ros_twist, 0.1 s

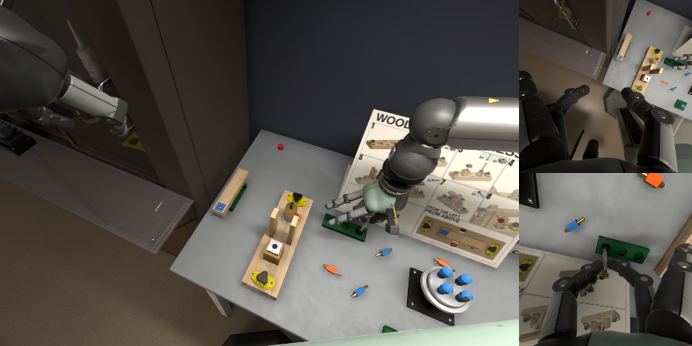R 406 -311 89, 1 0 -100, 18 98 0, 3, tips 0 -12 145, 23 99 133, 0 9 146, -23 100 131. L 369 169 472, 41 -3 -91, -20 -98 -6, 47, tips 0 33 145, 23 -101 131, 0 -32 147, -23 -102 129. Base. Camera 128 -8 667, 61 -6 -79, -9 -100 0

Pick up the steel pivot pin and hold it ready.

right_twist: {linear: {x: -0.004, y: 0.113, z: 0.143}, angular: {x: 0.26, y: -0.02, z: 0.53}}
right_gripper: {position: 0.000}
right_thumb: {thumb_x: 0.000, thumb_y: 0.000, thumb_z: 0.000}
right_index: {index_x: 0.000, index_y: -0.020, index_z: 0.019}
right_middle: {middle_x: 0.000, middle_y: 0.000, middle_z: 0.000}
right_ring: {ring_x: 0.000, ring_y: -0.022, ring_z: 0.021}
left_twist: {linear: {x: 0.039, y: -0.107, z: -0.174}, angular: {x: -0.72, y: 0.68, z: 0.10}}
left_gripper: {position: 0.039}
left_thumb: {thumb_x: 0.000, thumb_y: -0.013, thumb_z: 0.001}
left_index: {index_x: 0.000, index_y: 0.000, index_z: 0.000}
left_middle: {middle_x: 0.000, middle_y: 0.016, middle_z: 0.000}
left_ring: {ring_x: 0.000, ring_y: 0.000, ring_z: 0.000}
cmd_vel: {linear: {x: 0.000, y: 0.000}, angular: {z: 0.00}}
